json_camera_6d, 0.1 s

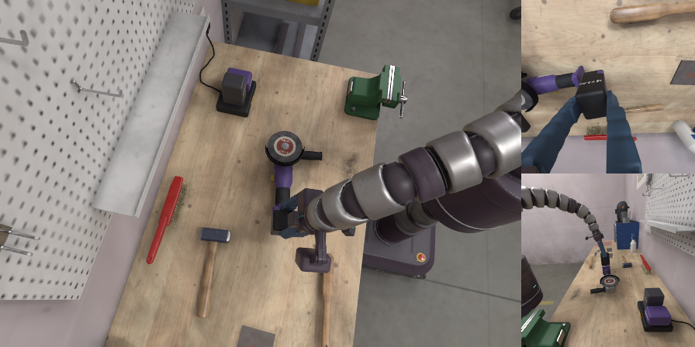R 70 160 912, -29 32 90, -5 94 -35, 58. Camera 1074, 4 -35 -94
{"arm": {"position": [0.070, 0.160, 0.912], "rotation": [0.957, 0.144, 0.253, -0.049, 0.936, -0.348], "gripper": 0.058}}

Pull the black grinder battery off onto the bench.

{"arm": {"position": [0.071, 0.202, 0.898], "rotation": [0.956, 0.141, 0.258, -0.045, 0.937, -0.345], "gripper": 0.030}}
